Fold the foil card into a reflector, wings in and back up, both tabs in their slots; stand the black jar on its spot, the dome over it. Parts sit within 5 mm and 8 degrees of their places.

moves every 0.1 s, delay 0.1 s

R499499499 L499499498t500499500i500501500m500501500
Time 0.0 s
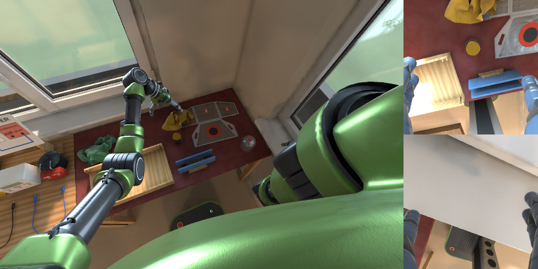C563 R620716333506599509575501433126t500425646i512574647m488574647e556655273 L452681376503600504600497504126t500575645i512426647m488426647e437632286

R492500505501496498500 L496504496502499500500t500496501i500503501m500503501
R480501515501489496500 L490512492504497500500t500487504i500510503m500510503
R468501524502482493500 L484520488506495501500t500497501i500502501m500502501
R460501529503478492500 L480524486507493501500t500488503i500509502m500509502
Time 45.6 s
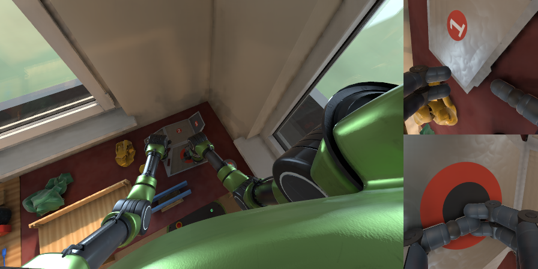C563 R478742343463586534456451576000t500501624i512502628m488505627e539656272 L425738346447576536554564445043t500530629i512470630m488470631e442651256

Rt500510492i500491494 L495502514
L496499511
L497494509
L500483508t500501502
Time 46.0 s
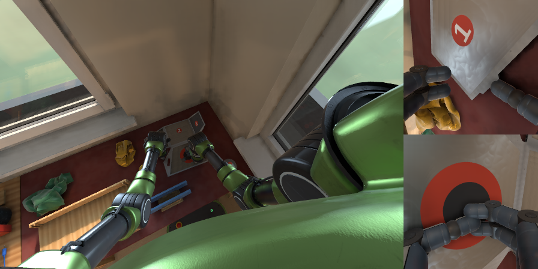C563 R478742344463586535457451576000t500501624i512501628m488505627e539656273 L424738350447577536555563445044t500531629i512470630m488470631e442649261

L503470509
L510460510t500497500
L515456511
L517462511t500494499
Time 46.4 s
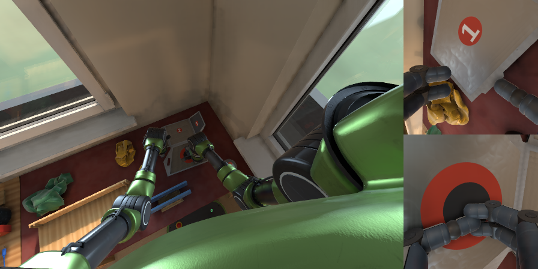C563 R478742343463586535457451576000t500502624i512501628m488505627e539656272 L426730351447577536554563445048t500535631i512470630m488470631e442650259

L515474507
L506495494t500493498
L496516482t500492498
L486537476t500492497
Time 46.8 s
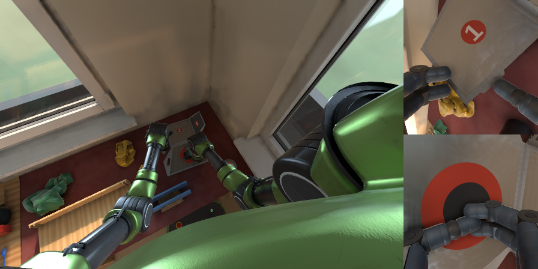C563 R478742343463586535457451576000t500502624i512501628m488505627e539656272 L429723351447577536554564445045t500532630i512470630m488470631e443650258

L481550476t500499499
L484542484t500502500
Lt500503501
L496511497
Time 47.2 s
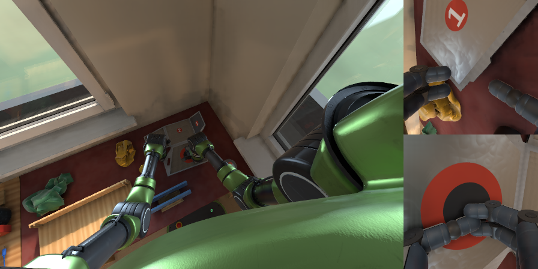C563 R478742343463586535457451576000t500502624i512501628m488505627e539656272 L424736345447577536554564445042t500529629i512470630m488470631e442652254

hold
Lt500501500
hold
L500500502
L497501509500501500500
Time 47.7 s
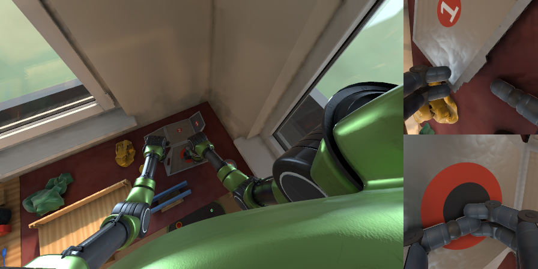C563 R478742343463586535457451576000t500502624i512501628m488505627e539656272 L424737344447577536554564445044t500531629i512470630m488470631e442652254

L494501517500502500500
L491501524
L490500526
L492498523
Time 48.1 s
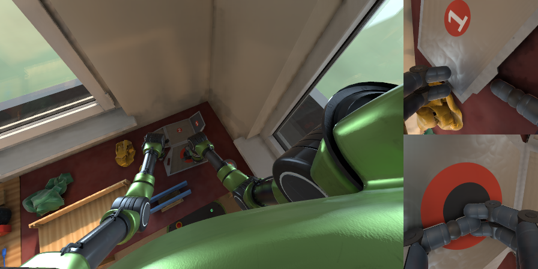C563 R478742343463586535457451576000t500502624i512501628m488505627e539656272 L422738349447577537554564445044t500531629i512470630m488470631e441650258

L495495517500502500500
L499492512499508502500
L503490508498514505500
L506487507498520507500
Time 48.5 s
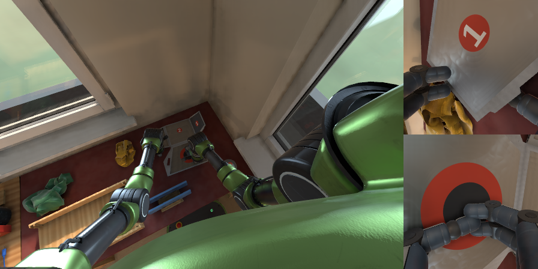C563 R478742343463586535457451576000t500502624i512501628m488505627e539656272 L420736354448576539551564442044t500531629i512470630m488470631e441648264

L508486507498522507500
L509485507497524507500
L510485507497524507500t500499500
L510484508497524508500
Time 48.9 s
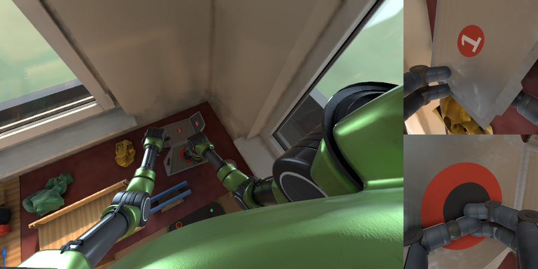C563 R478742343463586535457451576000t500502624i512501628m488505627e539656272 L423732356453574549531565431045t500532630i512470630m488470631e441649261

L510484508497524508500
L510485508497524508500
L510485508497524508500
L510486508497524508500
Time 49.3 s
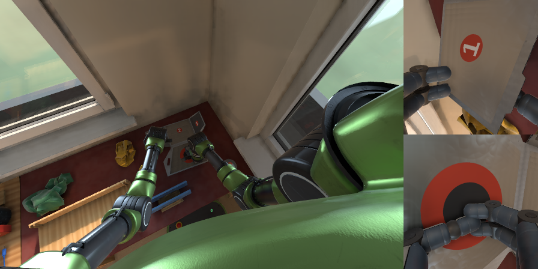C563 R478742343463586535457451576000t500502624i512501628m488505627e539656272 L426727359461572558507565424045t500532630i512470630m488470631e442650259

L510486508497523508500t500498500
L510487508497523508500
L510488509497523507500
L510489510497524507500t500498499
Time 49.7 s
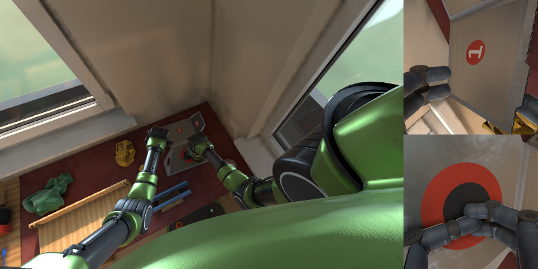C563 R478742343463586535457451576000t500502624i512501628m488505627e539656272 L429723361470570564482562424044t500531630i512470630m488470631e443651256

L509490510497524507500
L509491509497524508500
L508492509497524508500m500501500
L508493507497524508500t500496498i500502499m500503499
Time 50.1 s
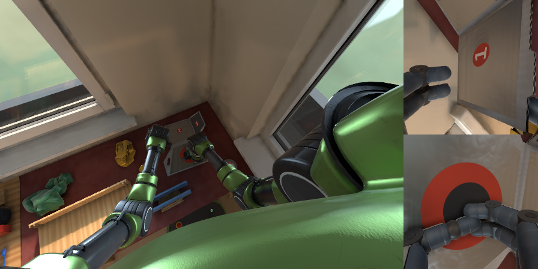C563 R478742343463586535457451576000t500502624i512501628m488505627e539656272 L432720364482571568459558429044t500531630i512470630m488470631e443651255

L507494506498524508500t500494498i500504499m500505499
L506495505498524508500t500491496i500506498m500506498
L505497504497524508500t500492497
L502498504497524508500t500493497i500504499m500504498
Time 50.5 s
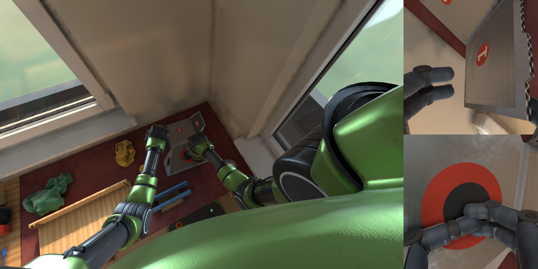C563 R478742343463586535457451576000t500502624i512501628m488505627e539656272 L435718366494571570437552442034t500526627i512475629m488475629e443652254

L498500502497524507500t500497499i500501500m500501499
L496502500497523507500t500497499i500501500m500501500
L494503499498522507500t500497499i500501500m500501500
L496503499498516506500t500493498i500506499m500506499
